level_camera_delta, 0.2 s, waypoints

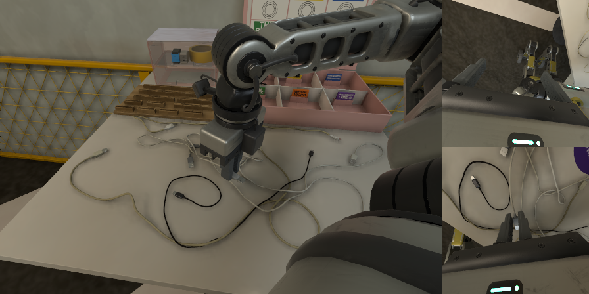R 18 296 266, -3 100 3, 60 -1 80, 12. L -377 -49 -146, 0 100 0, 77 0 64, 110. Base. Head -40 42. Camera 363, 0 67 74, 100 0 0

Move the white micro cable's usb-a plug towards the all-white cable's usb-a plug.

R498397551520503522488 L500500500 B500500500
